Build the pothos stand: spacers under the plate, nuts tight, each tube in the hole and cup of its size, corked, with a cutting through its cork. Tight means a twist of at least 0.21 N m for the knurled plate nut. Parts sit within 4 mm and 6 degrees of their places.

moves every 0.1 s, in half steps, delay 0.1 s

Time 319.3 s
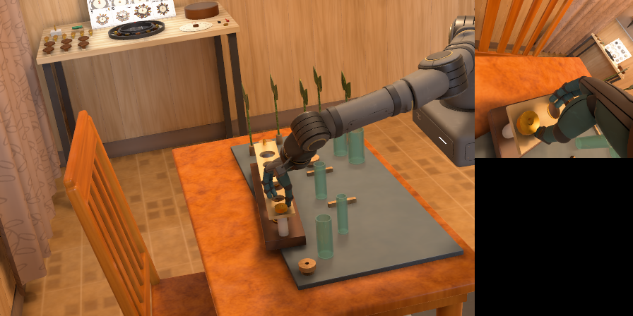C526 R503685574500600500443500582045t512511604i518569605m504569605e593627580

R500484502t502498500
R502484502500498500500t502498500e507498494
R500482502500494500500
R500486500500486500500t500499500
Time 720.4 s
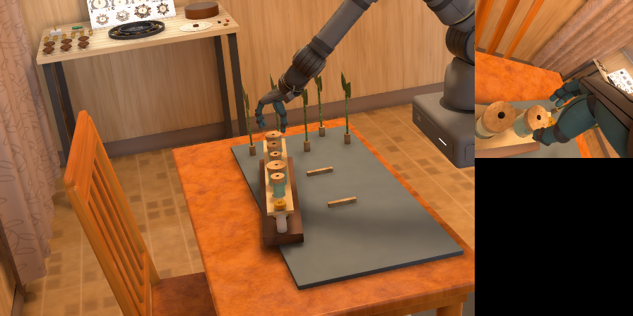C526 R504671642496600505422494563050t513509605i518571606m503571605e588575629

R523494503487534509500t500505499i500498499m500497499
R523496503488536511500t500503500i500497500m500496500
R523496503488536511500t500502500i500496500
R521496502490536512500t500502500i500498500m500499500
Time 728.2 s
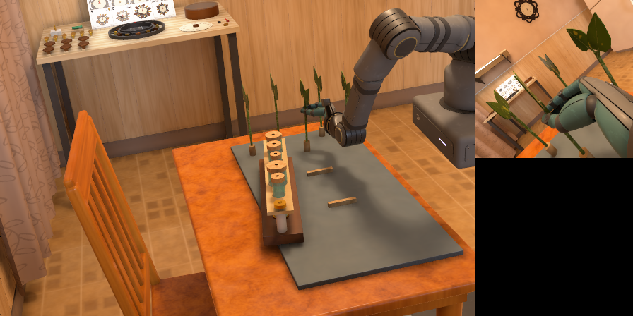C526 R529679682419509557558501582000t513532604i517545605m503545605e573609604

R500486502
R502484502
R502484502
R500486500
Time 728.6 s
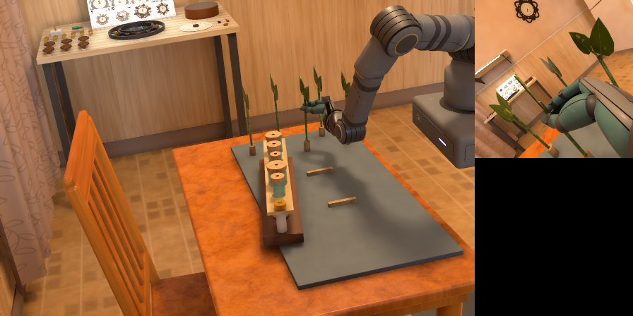C526 R529677682419509557558501582000t513532604i517544605m504545605e574607604

R500490498
hold
R500498500
hold
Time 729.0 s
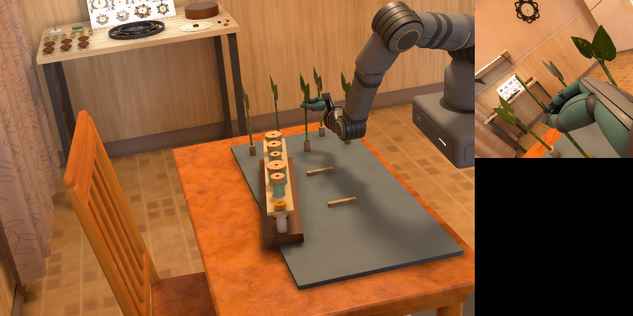C526 R529675682419509557558501582000t513532604i517544604m504545605e575605604

hold
R500496502
R500494502
R500488502
R500484502
R500480502
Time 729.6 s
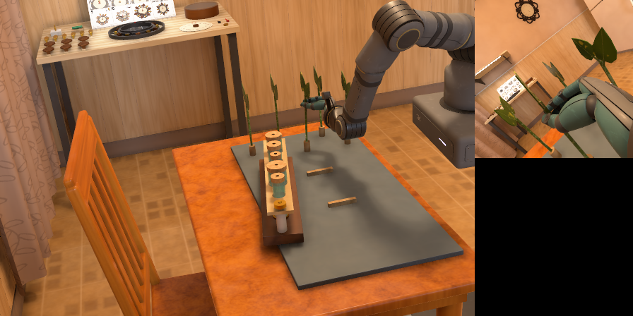C526 R529674682419509557558501582000t513532604i517544604m504545605e575604604

R500478502
R498478500
R498480500
R498484500
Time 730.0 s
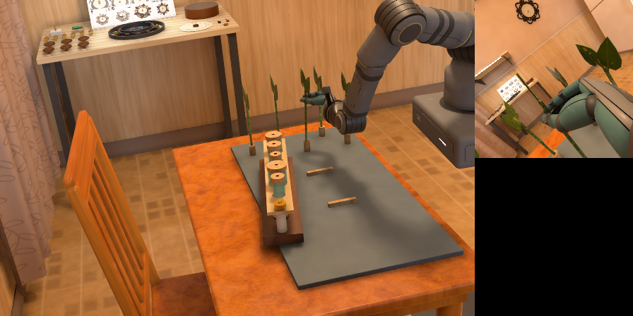C526 R529671682419509557558501582000t513532604i517544604m504545605e577601604

R498488500
R498492500
Rt499505499i500499500
hold
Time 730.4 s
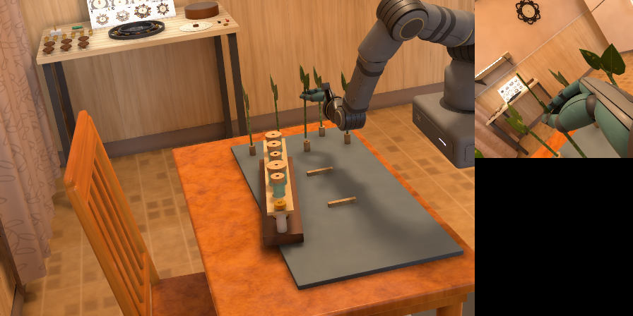C526 R529669682419509557558501582000t513532604i517544604m504544605e577599604

hold
Ri500496499m500497499
hold
R499496496
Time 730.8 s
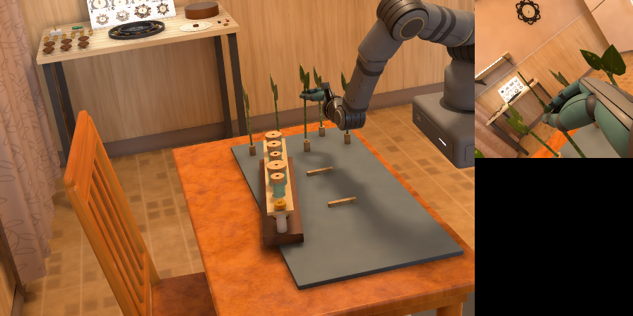C526 R529668682419509557558501582000t512533604i517545605m503545605e577599604

R500492490
R499484478500498500500
R501476465500496500500
R502466451500492500500
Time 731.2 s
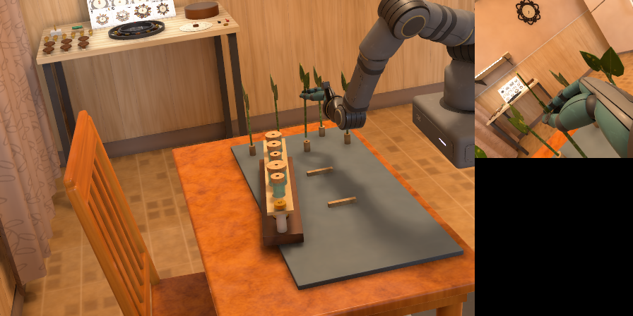C526 R529667680419509557558501582000t512533604i518544605m503544605e579598604

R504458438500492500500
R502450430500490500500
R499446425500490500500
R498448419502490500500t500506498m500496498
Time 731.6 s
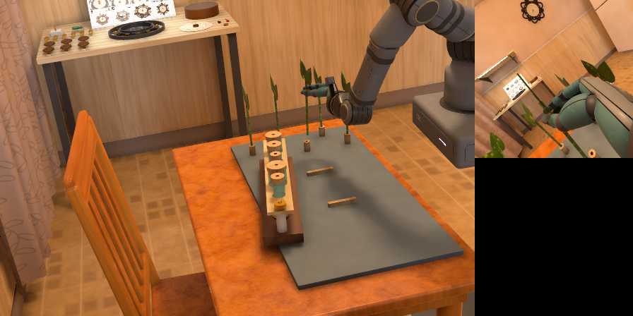C526 R529661670416509553554501584000t512533604i518544605m503544605e585590602

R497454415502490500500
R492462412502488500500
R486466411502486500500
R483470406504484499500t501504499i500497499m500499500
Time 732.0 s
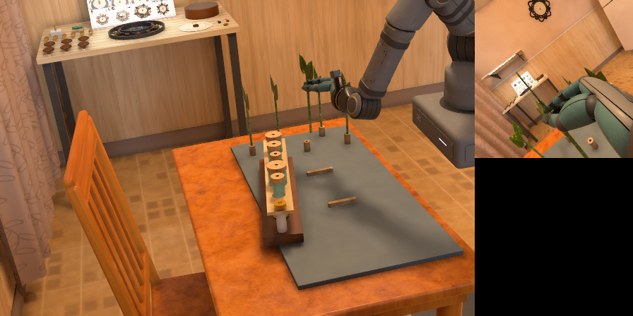C526 R529652655413509548548500588000t512534604i518543605m503542604e594582602

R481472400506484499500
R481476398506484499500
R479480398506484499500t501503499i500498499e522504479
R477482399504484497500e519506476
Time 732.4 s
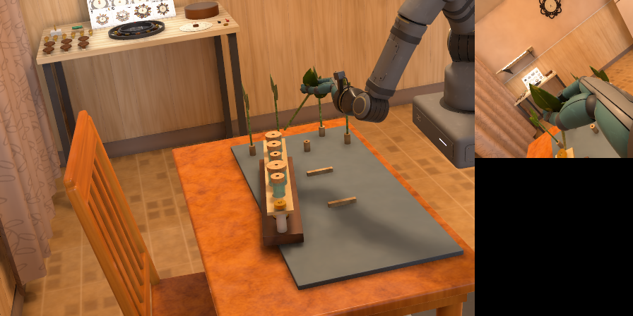C526 R526647638409509540540498592000t512536603i518541604m503542604e599580601

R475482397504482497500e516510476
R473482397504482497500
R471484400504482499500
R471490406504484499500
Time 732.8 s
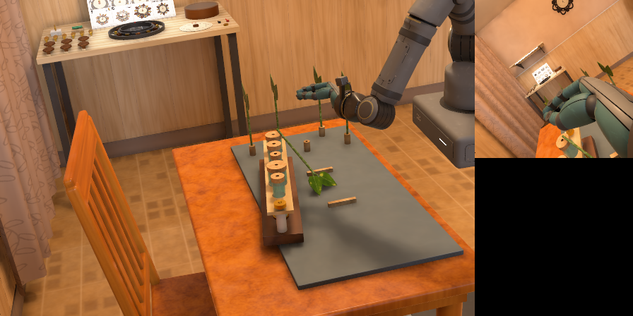C526 R522644619405509531531495595000t513536603i518541604m503542604e602581597

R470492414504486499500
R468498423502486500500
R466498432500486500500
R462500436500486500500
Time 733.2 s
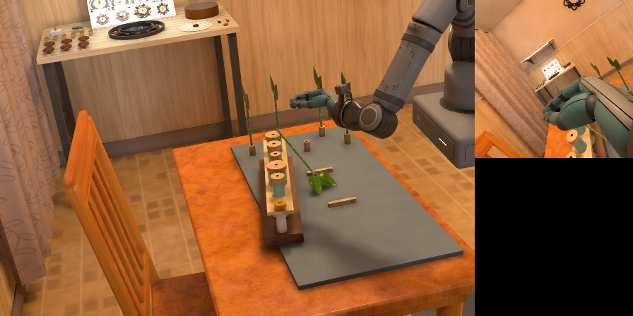C526 R516643603403510523522493597000t513536603i518541604m503542604e602585593

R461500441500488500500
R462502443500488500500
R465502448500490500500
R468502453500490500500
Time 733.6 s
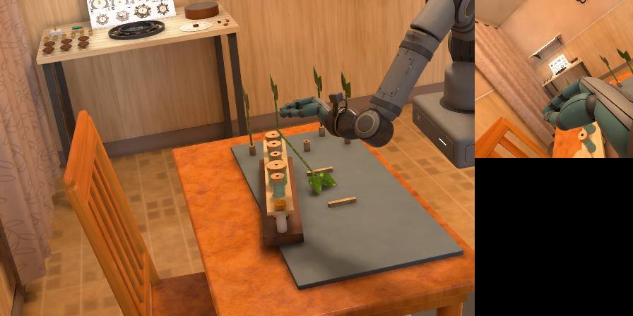C526 R510643592402509516515493599000t513536603i518541604m503542604e599590591

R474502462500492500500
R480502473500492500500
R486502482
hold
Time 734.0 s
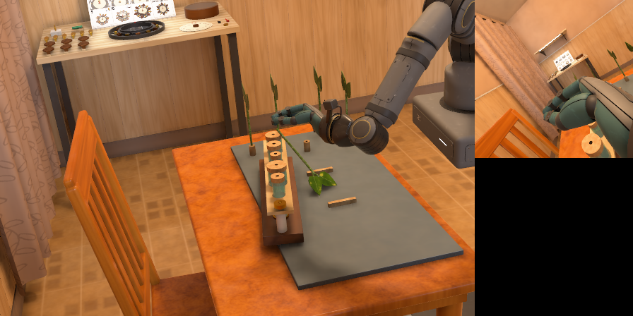C526 R505643584401509511511492599000t513536603i518541604m503542604e597594589

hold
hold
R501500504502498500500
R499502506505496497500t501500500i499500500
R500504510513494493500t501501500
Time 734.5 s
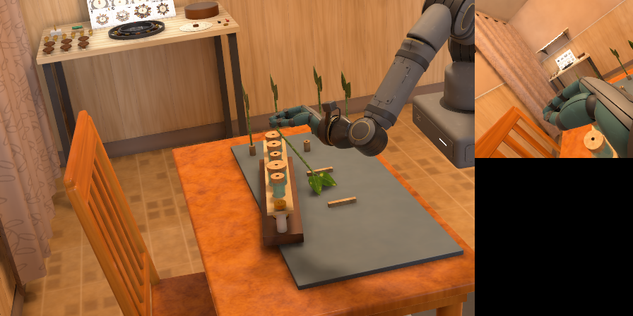C526 R504644583401509510509492599000t513536603i518541604m503542604e597594588

R499506515519492492500i500499500
R499510516526488488500t501500500i500501500m500501500
R498512521532486485500t500497501i500504501m500504501
R499514523535484483500t500495501i500506501m500506501
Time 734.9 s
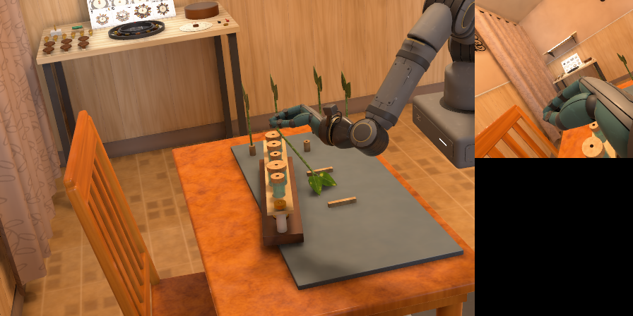C526 R504645584401513506504482598000t513536603i517542604m503542604e598594589

R501512524537484482500t500495501
R501512522537482482500t500496500i500504500m500504500
R499510523536482485500t500497500
R497512523535482483500i500503500m500502500e510492500
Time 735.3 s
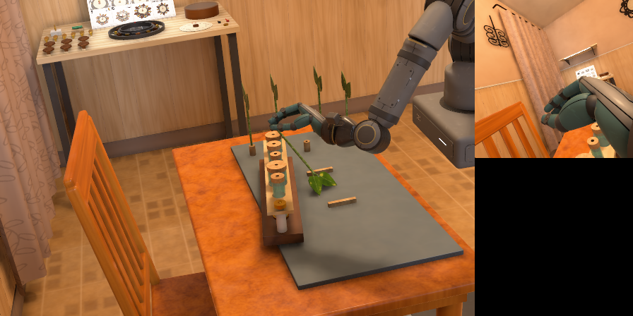C526 R504648588403522501492461592004t513531604i517548605m503548605e599592589

R497512525537484482500t500498500m500502500
R497512525537484482500t500498500
R497512525538484484500t500498500i500502500m500502500
R497512525536482485500
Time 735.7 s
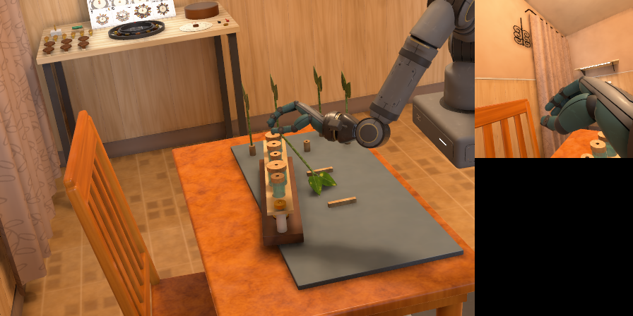C526 R504650591406533497478443579009t513528604i517550605m503551605e600590590

R497512525537482482500t500498500i500502500m500502500
R499510525537482482500
R499510525537484482500t500498500i500502500m500502500
R499510523537484482500
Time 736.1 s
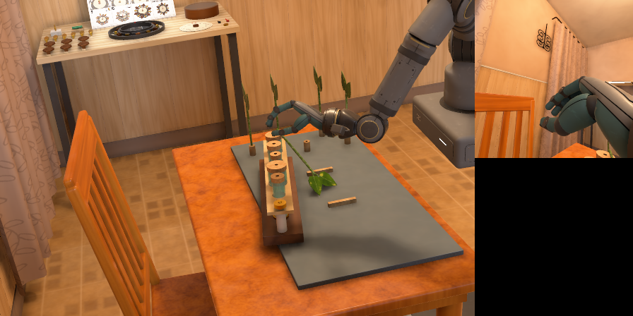C526 R504653595410543495464430562013t512526604i517552605m503553605e601588591

R497512523535484483500t500498500i500502500m500502500
R497514523537482482500
R497514523537482482500t500498500
R499514523537482482500i500501500
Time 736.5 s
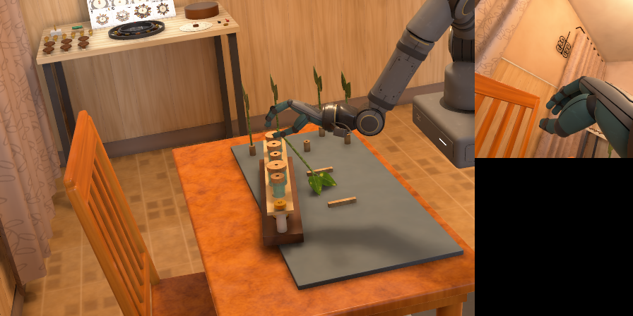C526 R504655599415553498451423541017t512524604i517554605m503555605e601587592

R502516522535484483500m500501500
R509520523536484485500
R515522523536482485500
R519526525537482482500
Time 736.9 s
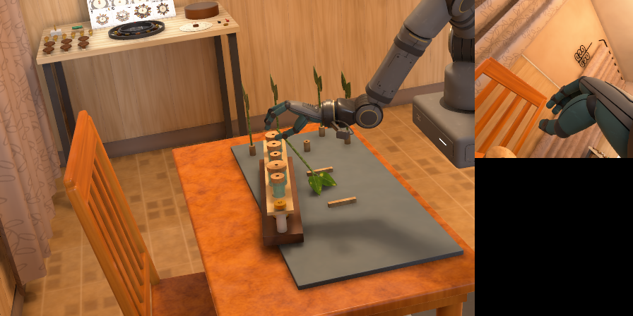C526 R504658603421562502440422518019t512523604i517555605m503556605e601586593

R522528526537482482500
R526530525537484482500
R527528523537484482500e507500496
R527526523537484482500e509498496
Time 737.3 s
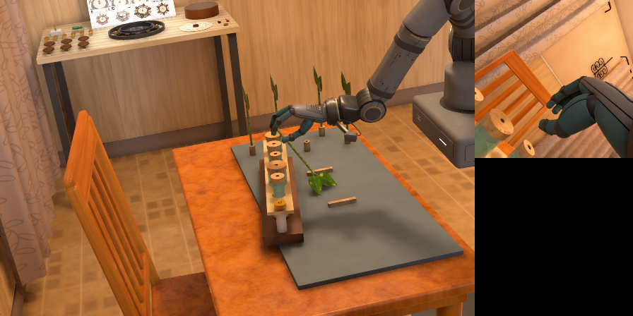C526 R508663607427568509431428494020t512523604i517555605m503556605e601585594

R526526525537482482500
R526528527537482482500
R528530525535482483500
R528532525537484482500
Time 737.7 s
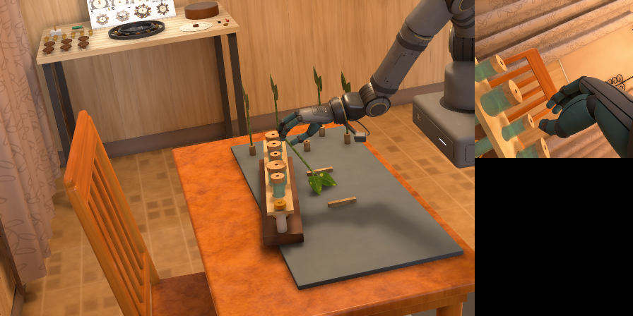C526 R513668612433572517426439471020t512523604i517555605m503556605e602585593

R525532523537484482500
R525534523537484482500
R524536519535482483500
R524538519535482483500
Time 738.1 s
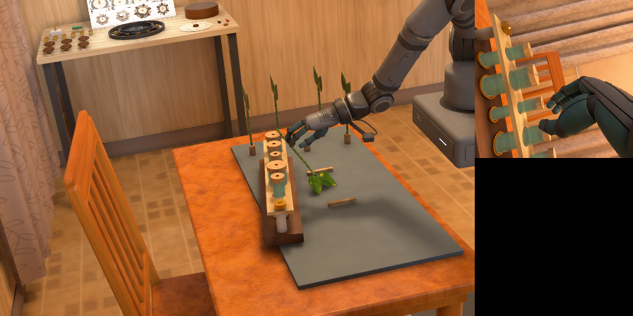C526 R518674616439574528424456452020t512523604i517555605m503556605e603585592

R524538518537484482500
R524540518537484482500
R524540516537484482500
R522542518537482482500
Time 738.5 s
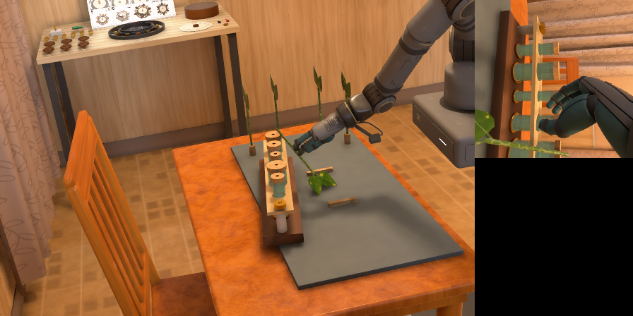C526 R523681619443573538427476437020t512523604i517555605m503556605e603588590

R522540516535484483500
R520536516532486485500e506528478
R519530512526488488500e508526480
R514520509518490490500e507518484
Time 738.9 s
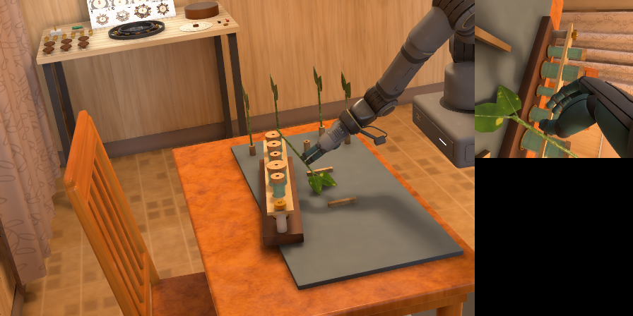C526 R527688622446569548432498427020t512523604i517555605m503556605e603592587

R509514506513494493500e504510491
Re503504495
hold
hold
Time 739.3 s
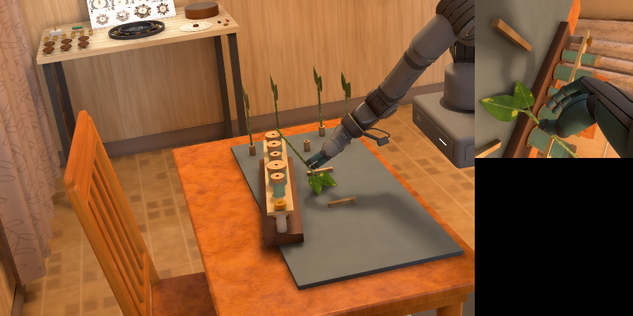C526 R529691624447567552436508424020t512523604i517555605m503556605e604595584

hold
R498500502
R497502505i500501500
R494508509t501500500i500499500m500499500
R488512513500500498500t501501500
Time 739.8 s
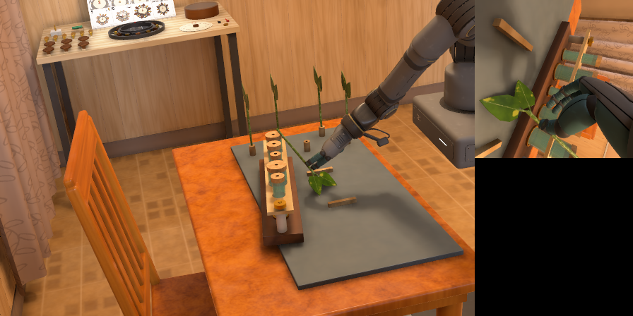C526 R529691624447567552436508424020t512523604i517556605m503556605e604595585

R487516515t501504500i500498500
R485518515500502498500t500501500m500499500
R485518515t500503500i500498500m501498500
R484516513t500499500i501500500m500499500
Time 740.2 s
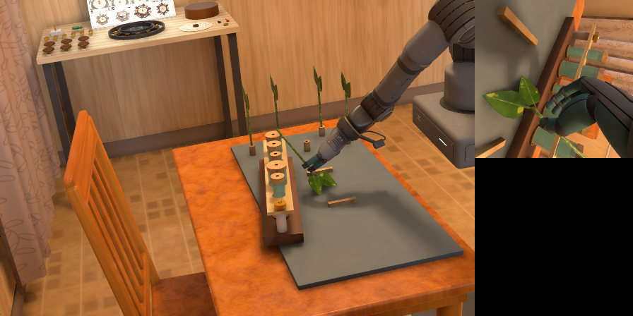C526 R526694626447567552435509424016t513525604i517554605m503555605e600597585

R488512513
R492508510498500498500i500501500
hold
hold
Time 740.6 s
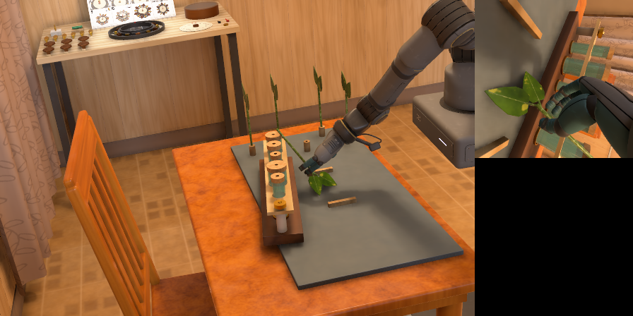C526 R525696628448568552435508424016t513525604i518554605m503554605e597600585

R498500502500500500500
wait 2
Rt500502500i500498500m500497500
Rt500504500i500496500m500495500
Rt500504500i500496500
Rt500501500i500499500m500499500
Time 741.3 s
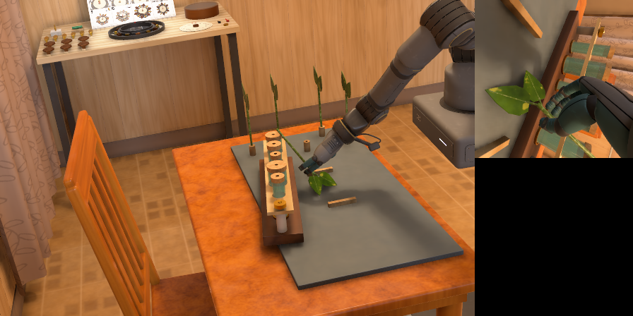C526 R524696628448568552435508424013t513526604i518552605m503551605e596600586

Rt500505499i500497499m501498499
Rt500501500i500498500m500499500
Rt500501500i500499500m500499500
Rt500503499i500498500m500498500
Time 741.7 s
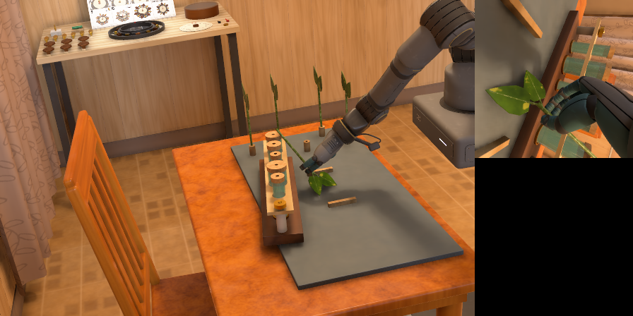C526 R524696628448568552435508424006t513530604i518549605m503548605e596600586

Rt499500500i500501500m500499500
Rt500504499i500498499m500499499
Ri500498499
hold
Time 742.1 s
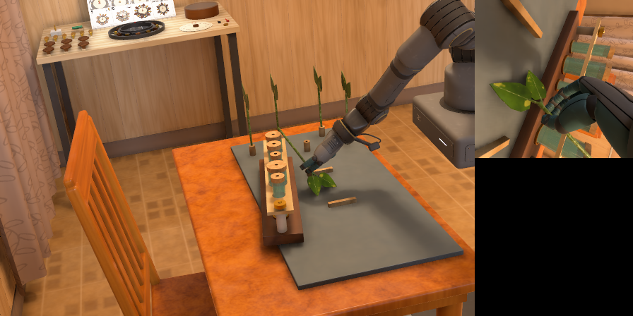C526 R524696628448568552435508424004t513531604i518548604m503547605e596600586

Rm500499500
hold
Rt500501500
Ri500499500m500500499
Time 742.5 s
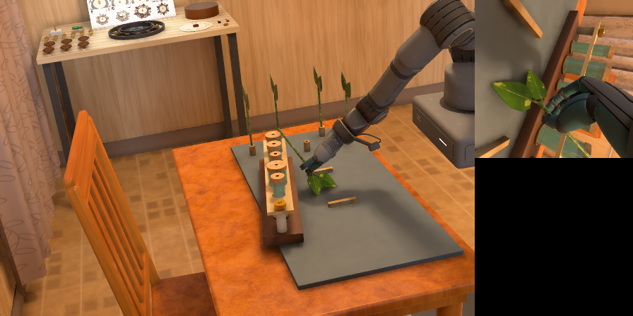C526 R524696628448568552435508424003t513532604i518548604m503547605e596600586

Rt500499500i500501500m500501500
Rm500501500
hold
hold
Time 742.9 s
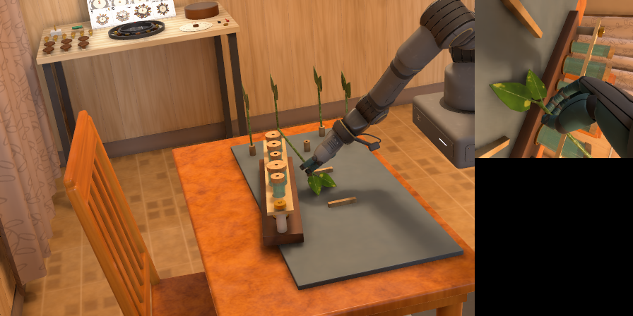C526 R524696628448568552435508424005t513531604i518549604m503548605e596600586

R500498500
R502498500i500499500
hold
R502498500
hold
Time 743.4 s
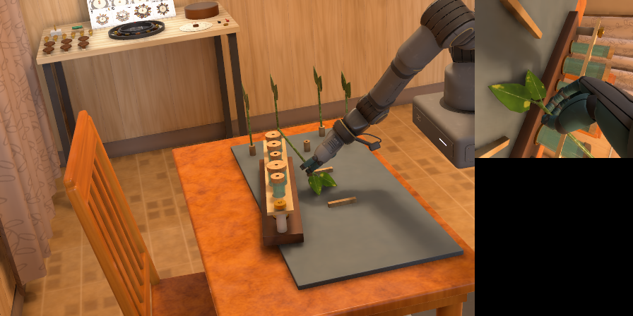C526 R525696628448568552435508424005t513531604i518548604m503548605e596600586

hold
hold
Rt500498500i500502500m500502500
hold
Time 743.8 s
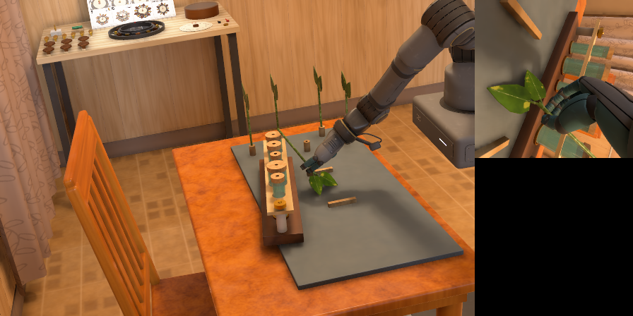C526 R525696628448568552435508424005t513531604i518548604m503548605e597600585

Rt500498500i500502500m500503500
Rt500497500i500502500m500503500
Rt500497501i500503501
Rm500502501
hold
Rt500499500
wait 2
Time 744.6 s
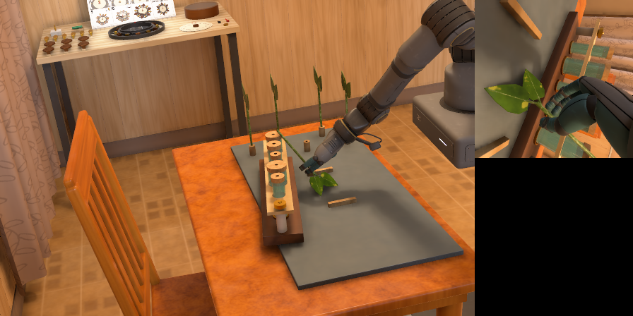C526 R525696628448568552435508424015t512526604i518553605m503553605e597600585

Rt500505500i500495500m500494500
hold
Rt500505500i500495500
Rt500503499i500497499m500498499
Rt501505499i500496499m500498499
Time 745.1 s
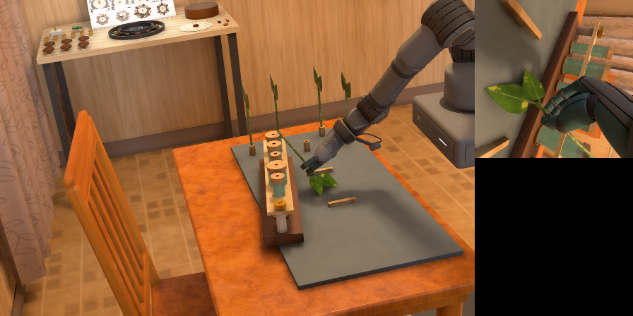C526 R525696628448568552435508424005t513530605i518548606m503548606e597600585

Rt501505499
hold
Ri499497499m500498500
Rt500505499i499496499
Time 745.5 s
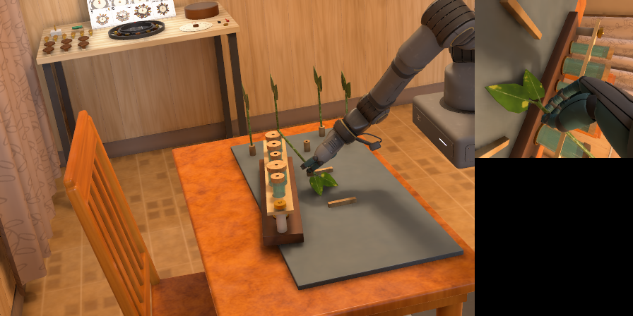C526 R525696628448568552435508424002t513532604i518547605m503547605e597600585

Rt500504499m500497499
Rt500503499i500497499m500498499
Ri500498499
R500498500t500502499i500499499m501499499
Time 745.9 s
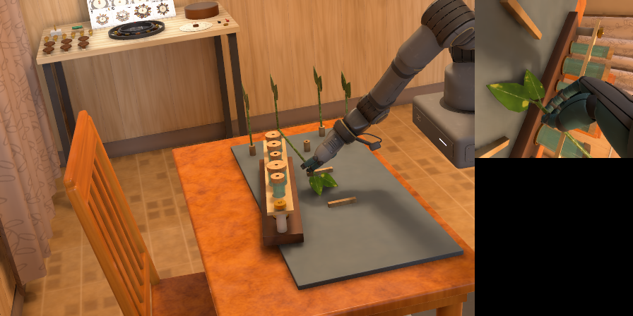C526 R525696628448568552435508424002t513531605i517546605m503546605e597600585

R500496500i500499500m501500500
R502490498t500501500i500499500
R505484497t500504499i500497499m500499500
R508478498m500498499
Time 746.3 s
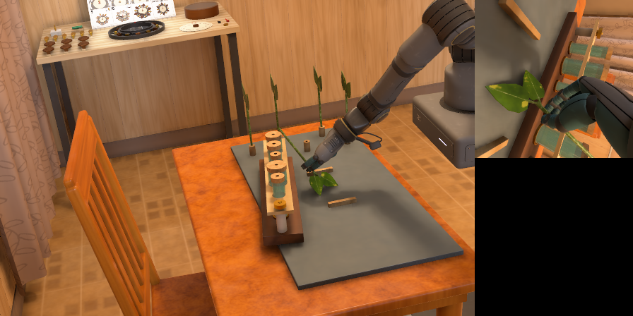C526 R525695627448568552435508424003t513531605i518547606m504547605e597599586

R508478500i500498499
R506480499t500503499i500499500
R504484497m500499500
hold
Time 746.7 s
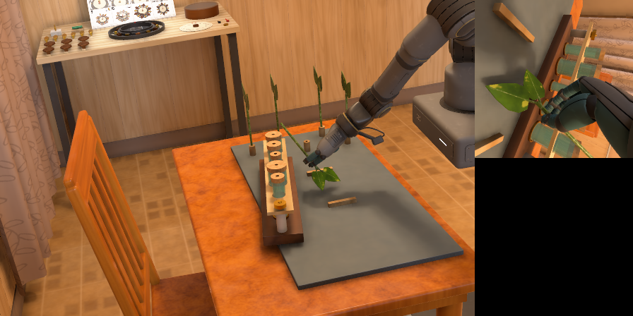C526 R526691627448568552435508424003t513531604i518547605m504546605e600595586

hold
Rt500502499
hold
Rt500501500
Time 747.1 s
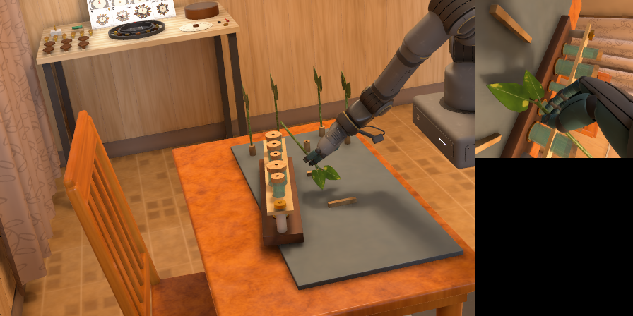C526 R527690626448568552435508424003t513531604i518547606m504547606e601594587

hold
R498496500498500500500t500504499i500498499
R496492499494502501500t500504499
R491484498488504500500t500503499
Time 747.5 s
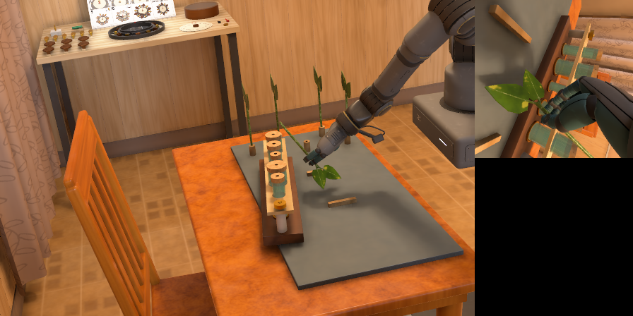C526 R526690626448568552435508424003t513531604i518546605m504546606e601594587

R489476494480506500500i500499500
R483464489471510500500t500502500
R483454485463512499500
R478448484459514500500
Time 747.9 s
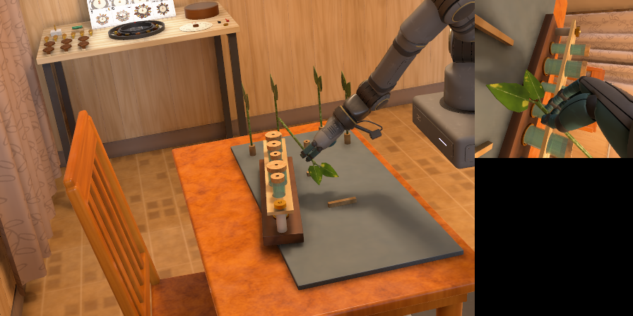C526 R524686625450574545432498427003t513531605i518547606m504546606e600589591

R476444482455514501500t500502499
R474442483455514501500
R476440482453514501500e510454559
R476442482455514501500
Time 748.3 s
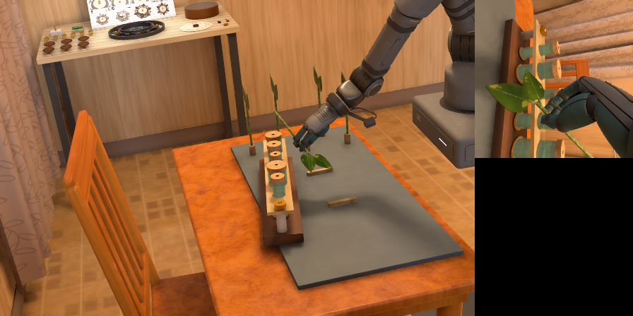C526 R521676621453584528426480436003t513531605i518546606m504546606e600579602

R476444482453514499500
R477448486453514499500t500501500
R478452492453514499500
R477456499455516501500
